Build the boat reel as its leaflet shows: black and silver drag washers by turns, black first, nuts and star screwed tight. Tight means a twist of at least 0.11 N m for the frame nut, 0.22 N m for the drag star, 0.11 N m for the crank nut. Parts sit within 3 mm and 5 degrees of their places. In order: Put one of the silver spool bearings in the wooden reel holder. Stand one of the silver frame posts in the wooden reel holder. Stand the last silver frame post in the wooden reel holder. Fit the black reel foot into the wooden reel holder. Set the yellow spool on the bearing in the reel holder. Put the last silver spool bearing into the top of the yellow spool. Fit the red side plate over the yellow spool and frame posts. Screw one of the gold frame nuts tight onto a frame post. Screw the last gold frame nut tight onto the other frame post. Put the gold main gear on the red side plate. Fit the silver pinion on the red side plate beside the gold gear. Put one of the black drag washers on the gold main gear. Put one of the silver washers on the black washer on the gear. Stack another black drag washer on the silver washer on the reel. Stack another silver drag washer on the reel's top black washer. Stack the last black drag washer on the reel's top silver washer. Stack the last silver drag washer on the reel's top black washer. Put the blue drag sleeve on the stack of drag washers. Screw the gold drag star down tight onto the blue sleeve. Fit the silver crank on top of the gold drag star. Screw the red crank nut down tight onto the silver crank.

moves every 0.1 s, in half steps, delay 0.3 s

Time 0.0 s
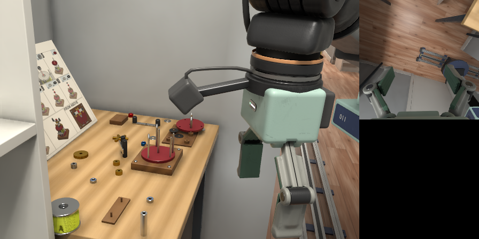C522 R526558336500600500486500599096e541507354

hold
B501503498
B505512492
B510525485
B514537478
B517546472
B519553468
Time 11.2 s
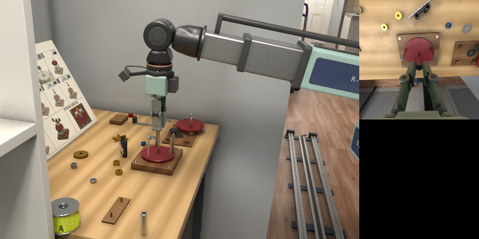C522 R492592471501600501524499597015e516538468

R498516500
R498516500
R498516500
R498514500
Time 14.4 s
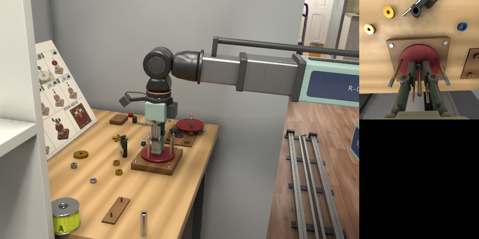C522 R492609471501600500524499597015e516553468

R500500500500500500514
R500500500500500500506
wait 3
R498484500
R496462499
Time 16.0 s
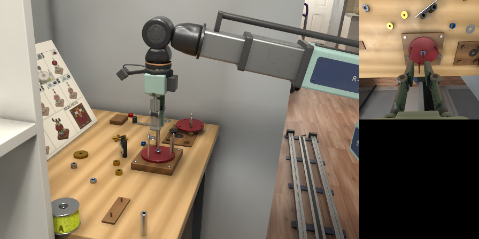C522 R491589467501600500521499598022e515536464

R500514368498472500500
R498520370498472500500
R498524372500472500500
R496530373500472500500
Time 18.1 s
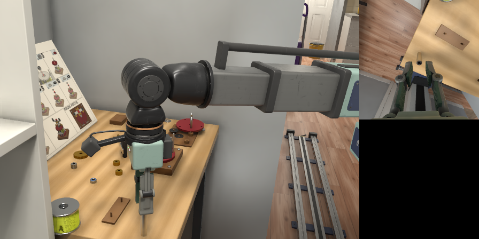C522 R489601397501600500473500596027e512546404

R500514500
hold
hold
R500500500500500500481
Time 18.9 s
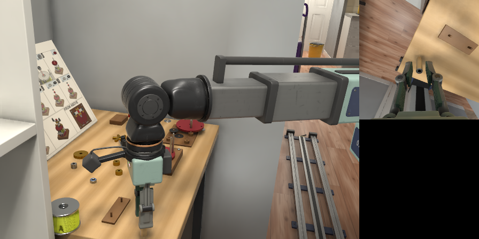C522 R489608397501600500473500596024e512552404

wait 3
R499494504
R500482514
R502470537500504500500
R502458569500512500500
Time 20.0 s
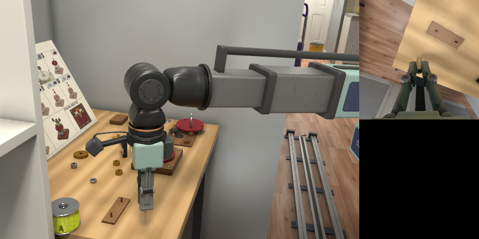C522 R489603405501600500477500597012e513548409

R496450627502524500500
R496448627500524500500
R496450627500524500500
R500454628502526500500
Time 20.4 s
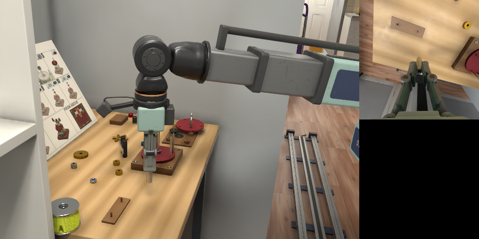C522 R490594427500600500490500600012e514541428

R502460630502526500500
R502462632502524498500
R502470632500522498500
R500480628500522500500
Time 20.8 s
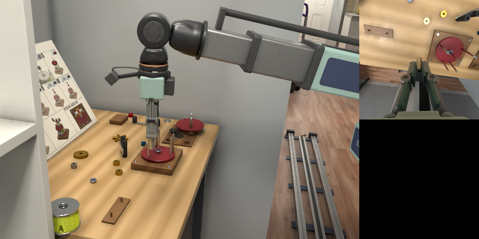C522 R490585452500600500508500600012e514532452

R503496612502518500500
R502514580502512500500
R500524545502508500500
R499518520
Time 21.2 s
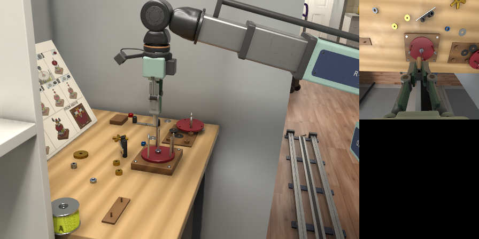C522 R490581472501600499520500598012e514529467

hold
hold
hold
hold
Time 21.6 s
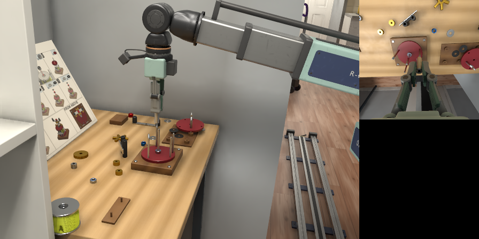C522 R490584481500600500524500597012e514531476

R500498500498498498500
hold
R500502500498500498500
R500508500
R500512500
R500512502
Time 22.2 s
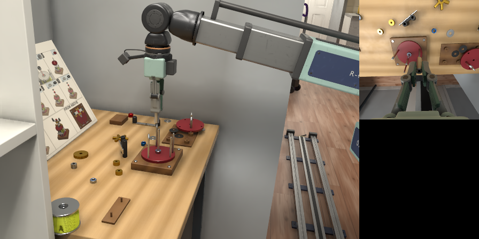C522 R490583481501600500524500597012e513531476

R500512500
R500512500
R500512500
R500514500
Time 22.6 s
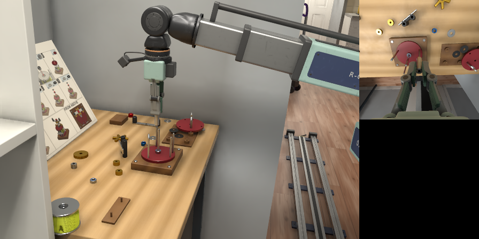C522 R490585481502600499524500597012e513532477

R500514500
R500514500
R498512500
R498512500
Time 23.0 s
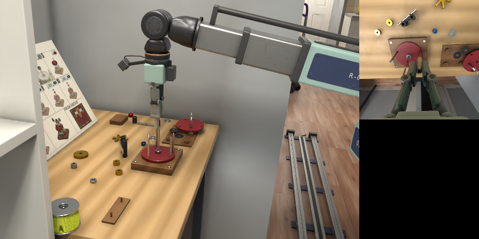C522 R490588481502600500524500597012e513535477

R498512500
R500514498
R500514498
R500514500
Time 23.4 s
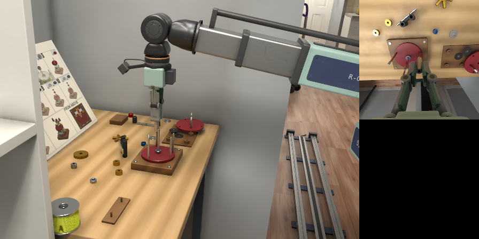C522 R490590481502600500524500597012e513536477

R498512500
R498512500
R498514500
R498514500
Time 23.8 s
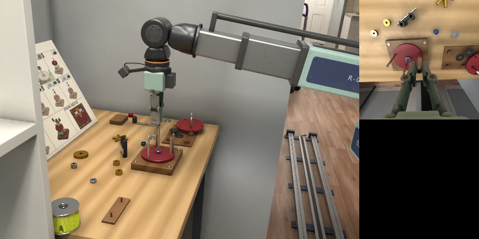C522 R490592481502600500524500597012e513538476

R498514500
R498514500
R498516500
R498516500
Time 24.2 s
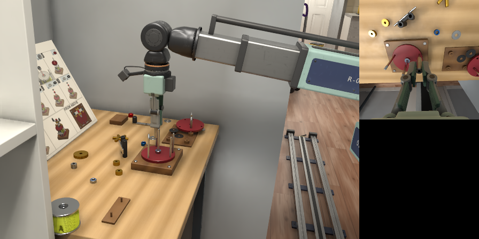C522 R490595481502600500524500597012e513540476

R498514500
R498512500
R498512500
R498514500
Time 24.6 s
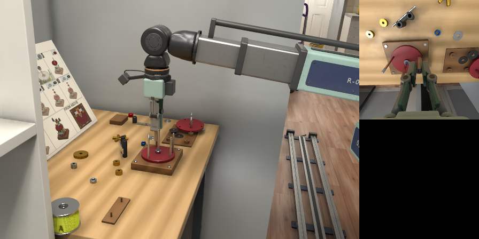C522 R490597481502600500524500597012e513543477

R498514500
R498514500
R498512500
hold
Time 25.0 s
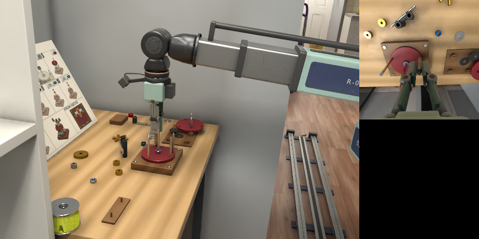C522 R490599481502600500524500597012e513544477

R498504498
hold
hold
R498500500500500500515
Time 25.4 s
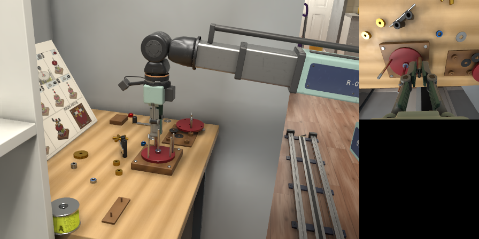C522 R490601481502600500524500597012e513546477

R498500500500500500507
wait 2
R500492500
R500472500
R496446497500498500508
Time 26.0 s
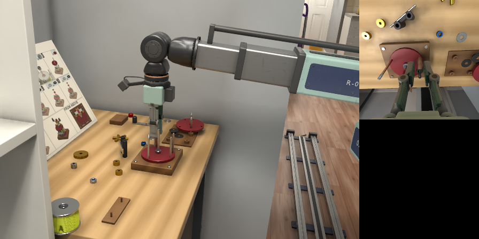C522 R490601481502600500524500597019e513546476

R489424492
R475418477500496500500
R449432453500492500500
R425454428500488500500
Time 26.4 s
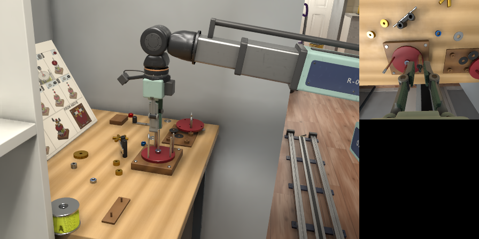C522 R490595480502600500524500597019e513542476

R409480415500486500500
R404498410500484500500
R404510408500484500500
R404516408500484500500
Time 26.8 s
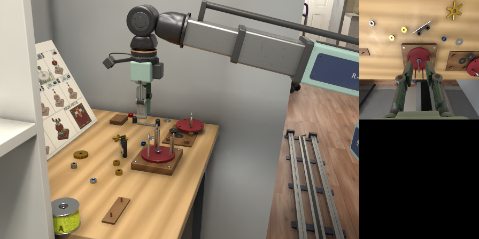C522 R480584472502600500519500598027e505532471

R405520406500484502500
R404526408500484502500
R404530410500484502500
R406534411500484502500
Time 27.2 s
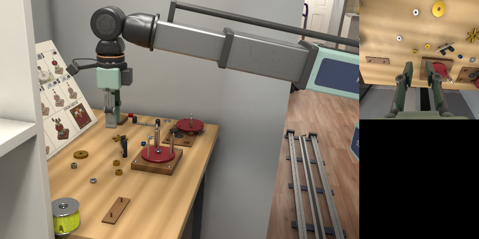C522 R463585456502600501509499600027e488532457

R408538411498484502500
R410542409498486500500
R413542414500486500500
R422540422500488500500
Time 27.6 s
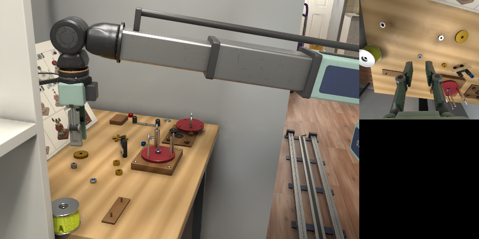C522 R446591440501600501499499600027e472536443

R441534441500492502500
R460522461500494502500
R481510480
hold
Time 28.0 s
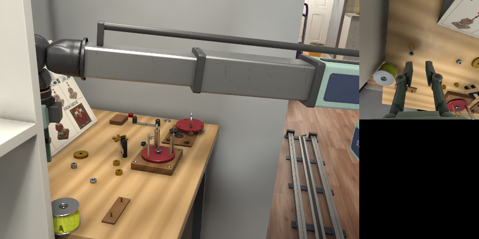C522 R431598425501600501491499600027e456542429

hold
hold
R502506500
R504516503
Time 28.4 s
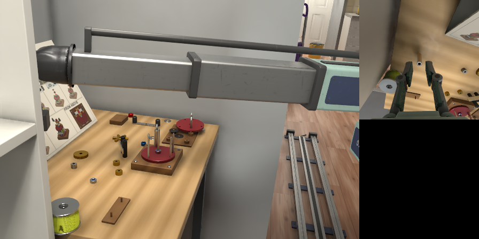C522 R427600422501600501489499599027e451545425

R504532503
R504544503
R504540501
R504526501
hold
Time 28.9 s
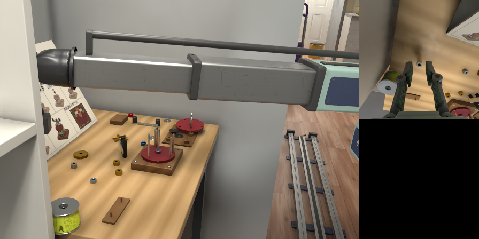C522 R427604422500600501489499599027e452549425

hold
hold
R500500500500500500482
hold
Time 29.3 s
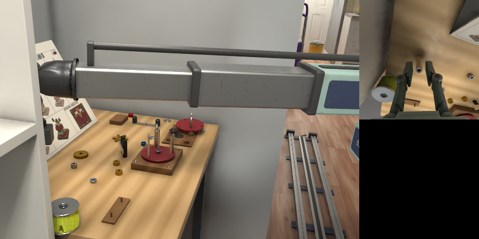C522 R428608422500600501489499599027e452552425

hold
hold
hold
hold
R500500500500500500496
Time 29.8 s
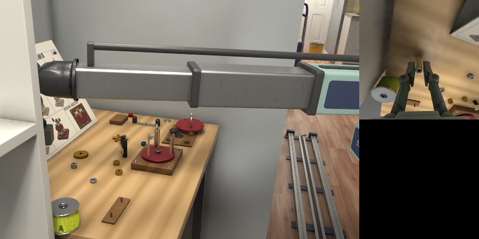C522 R428608422500600501489499599012e452552425

R500498500
R506490503
R515478509500502500500
R534462524500504500500
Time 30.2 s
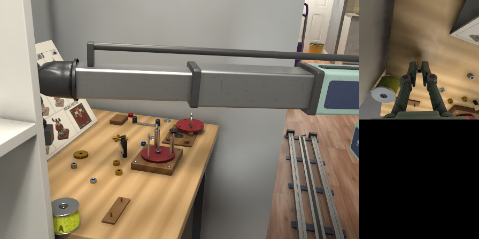C522 R428608422500600501489499599012e452552425

R560450543500506500500
R581442561500508500500
R596442569500510500500
R601444572500512500500
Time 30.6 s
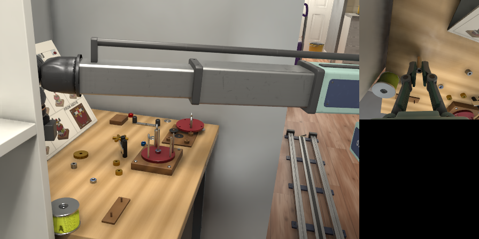C522 R430605424501600501490499599011e455549426

R605444575500512500500
R604444577500512498500
R604446577500512498500
R604450579500512498500
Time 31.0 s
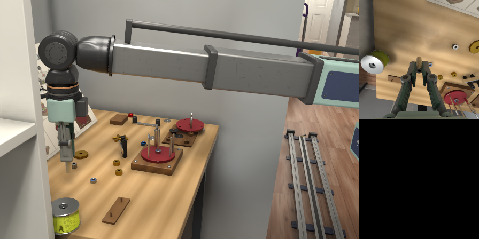C522 R446595435500600500496500600011e471540437

R604452579500512500500
R602462577500512500500
R601474574500510500500
R585494559500508498500
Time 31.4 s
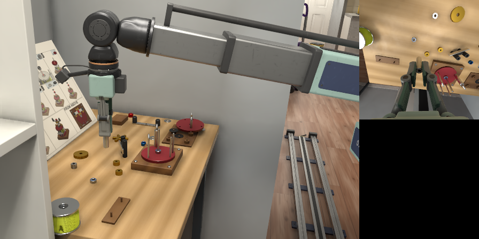C522 R465585448500600500503500600011e489532449

R558512540
R529520521502504498500
hold
hold
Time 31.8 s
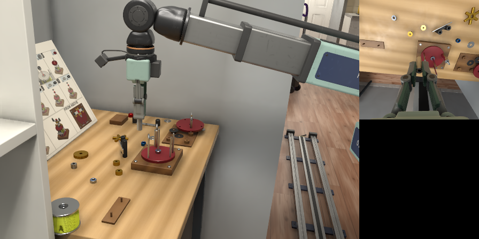C522 R483580461500600500510500600011e507528460

hold
hold
R500502500
R500504498500500498500
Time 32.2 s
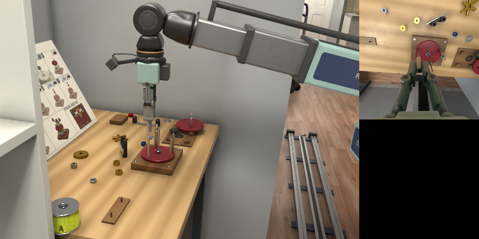C522 R486583464501600501511499599011e510530462

R500506500
R500508500
R500512500
R500514500
R500514500
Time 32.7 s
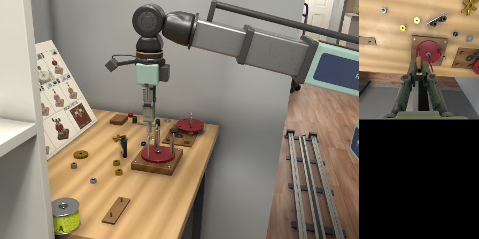C522 R486583464502600501511499599011e510531461

R500512500
R500512500
R500512500
R500514500
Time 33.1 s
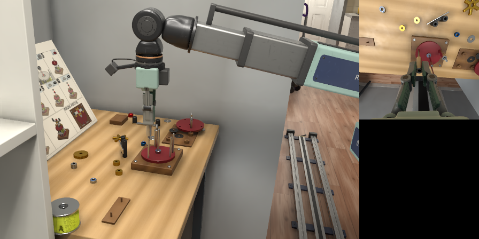C522 R486586464502600501511499599011e510533461

R500514500
R502514500
R502512500
R500512500
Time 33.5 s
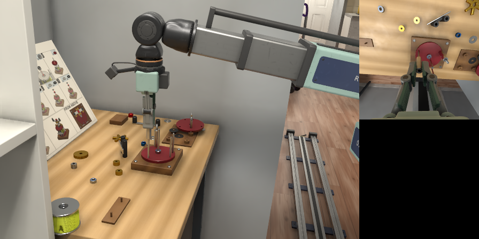C522 R486588464502600501511499599011e510535461

R500514500
R500514500
R500514500
R500512500
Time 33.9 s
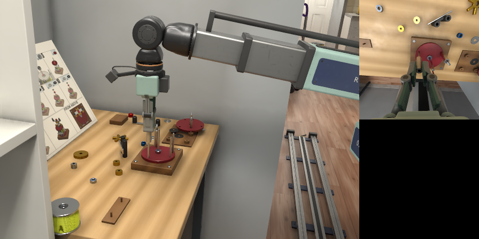C522 R486590464502600501511499599011e510537461

R500514500
R500512500
R500512500
R500512500
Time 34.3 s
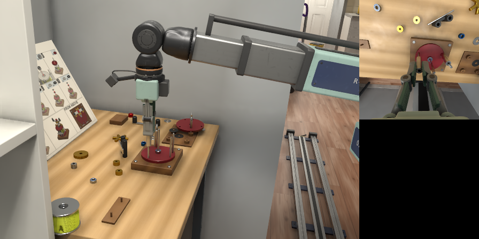C522 R486593464502600501511499599011e510539461

R500514500
R502514500
R500514500
R500514500
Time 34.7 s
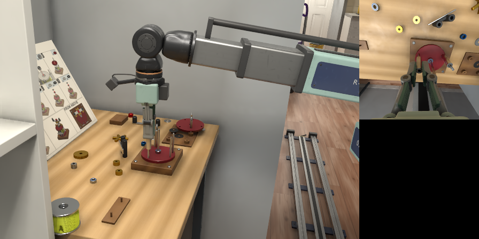C522 R486595464502600501511499599011e510541461

R500514500
R500512500
R500512500
R500514500
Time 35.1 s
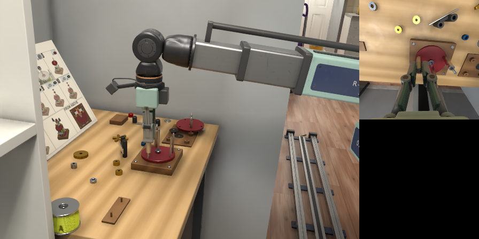C522 R486598464502600501511499599011e510543461

R500514500
R500512500
R500510500
hold
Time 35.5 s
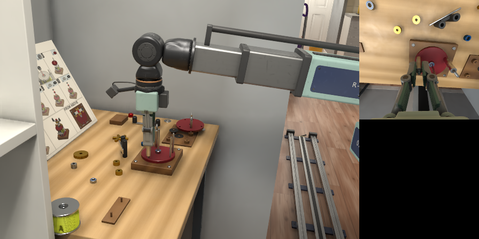C522 R486600464502600501511499599011e510545461

hold
R500502500498500500514
R500502500498500500507
hold
hold
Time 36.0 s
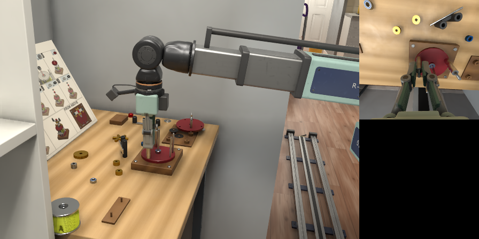C522 R486601464502600501511499599011e510546461

R500496500
R500476500
R500452500500502500500
R498436502502520500500
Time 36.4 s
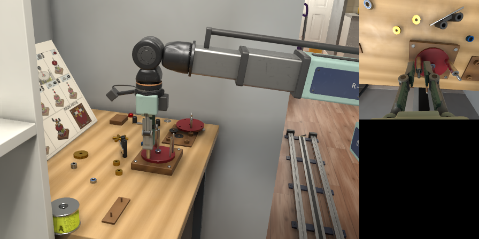C522 R486602464502600500511500599019e510547462

R493432505502542500500
R483448513502570500500
R476470520500592500535
R471492525500606500500
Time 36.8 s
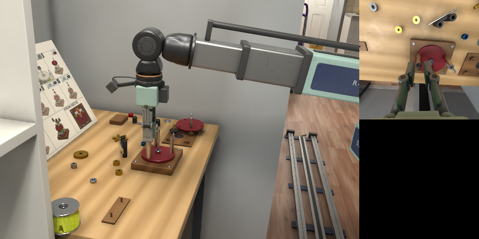C522 R486595464502600500515500599019e510541462

R469504525500612500500
R472510524502614500500
R472514524502614500500
R474516522502612500500
